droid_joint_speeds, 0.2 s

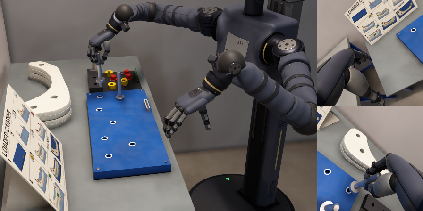R joints 77 71 -64 116 -121 82 -124, 538 -350 195, 5 -2 -100, 97 -23 6, 6, tips 16 36 123, 24 55 124, 5 59 125, -10 43 56, -22 42 51. L joints 66 55 -30 93 72 -92 4, 579 355 257, 0 0 -100, -94 35 0, 96, tips 15 12 123, 21 -106 124, 4 -106 125, -13 -107 122, -28 -104 102. Torso joints 630. Base. Camera 1198 1229 903, -45 -76 -47, -86 51 1

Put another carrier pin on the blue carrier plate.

[0.06, -0.57, -0.04, 0.01, -0.14, 0.18, 0.13, 1.00, -0.001, -0.013, 0.005, 0.001, 0.008, 0.001, 0.000, 0.005, 0.002, 0.000, 0.000, 0.000, 0.000, 0.000, 0.000, 0.00, 0.00, 0.00, 0.00, 0.00, 0.00, 0.00, 0.00, 0.000, 0.000, 0.000, 0.000, 0.000, 0.000, 0.000, 0.000, 0.000, 0.000, 0.000, 0.000, 0.000, 0.000, 0.000, 0.000, 0.000, 0.000, 0.00]
